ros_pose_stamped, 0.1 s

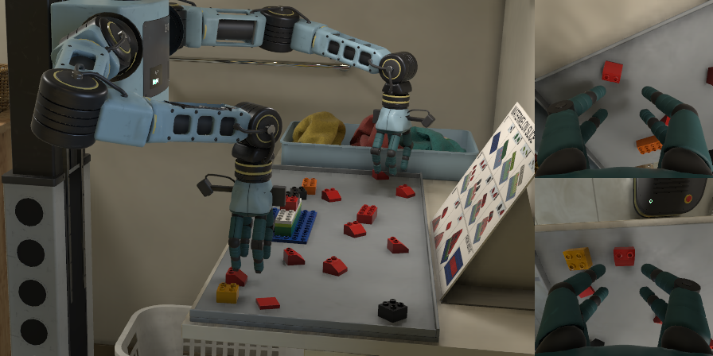R 355 -311 56, 0 0 -100, 4 100 0, 46, tips 18 -31 131, 19 30 131, -19 31 131, -19 -31 131. L 581 281 78, -1 0 -100, -38 -92 0, 46, tips 18 31 131, 19 -31 131, -19 -31 131, -19 31 131. Base. Camera 552 -1675 559, -12 96 -26, 99 13 3
right_pose: {position: {x: 0.3553, y: -0.3110, z: 0.0562}, orientation: {x: 0.021, y: 1.000, z: 0.001, w: 0.000}}
right_gripper: {position: 0.0455}
right_thumb: {thumb_x: 0.0185, thumb_y: -0.0313, thumb_z: 0.1307}
right_index: {index_x: 0.0186, index_y: 0.0304, index_z: 0.1306}
right_middle: {middle_x: -0.0186, middle_y: 0.0306, middle_z: 0.1310}
right_ring: {ring_x: -0.0186, ring_y: -0.0308, ring_z: 0.1312}
left_pose: {position: {x: 0.5805, y: 0.2810, z: 0.0781}, orientation: {x: 0.981, y: -0.194, z: -0.003, w: 0.001}}
left_gripper: {position: 0.0462}
left_thumb: {thumb_x: 0.0181, thumb_y: 0.0310, thumb_z: 0.1313}
left_index: {index_x: 0.0186, index_y: -0.0314, index_z: 0.1311}
left_middle: {middle_x: -0.0186, middle_y: -0.0314, middle_z: 0.1310}
left_ring: {ring_x: -0.0186, ring_y: 0.0311, ring_z: 0.1308}
base: {forward: 0.0000, left: 0.0000, turn_left: 0.000}

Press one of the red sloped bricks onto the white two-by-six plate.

right_pose: {position: {x: 0.3553, y: -0.3112, z: 0.0560}, orientation: {x: 0.021, y: 1.000, z: 0.002, w: 0.000}}
right_gripper: {position: 0.0460}
right_thumb: {thumb_x: 0.0184, thumb_y: -0.0315, thumb_z: 0.1308}
right_index: {index_x: 0.0186, index_y: 0.0308, index_z: 0.1307}
right_ring: {ring_x: -0.0186, ring_y: -0.0311, ring_z: 0.1313}
left_pose: {position: {x: 0.5979, y: 0.2978, z: 0.0594}, orientation: {x: 0.960, y: -0.279, z: 0.001, w: 0.000}}
left_gripper: {position: 0.0461}
left_index: {index_x: 0.0186, index_y: -0.0310, index_z: 0.1311}
left_middle: {middle_x: -0.0186, middle_y: -0.0318, middle_z: 0.1306}
left_ring: {ring_x: -0.0186, ring_y: 0.0307, ring_z: 0.1307}
base: {forward: -0.0001, left: 0.0000, turn_left: 0.000}
